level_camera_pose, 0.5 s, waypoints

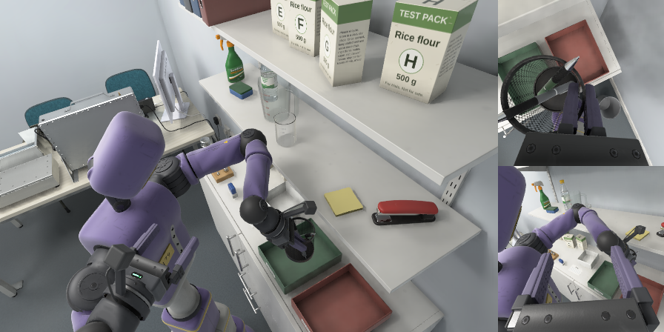R -181 410 274, 38 7 92, 92 4 -38, 68. L 47 677 408, 59 81 -5, -7 -1 -100, 7. Camera 1105, -9 69 72, 99 13 0
R455602319538507592592504462068 L512669352559581495493499400007

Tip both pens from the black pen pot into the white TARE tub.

R455634318538507592592504462068 L512700352559581495493500400000
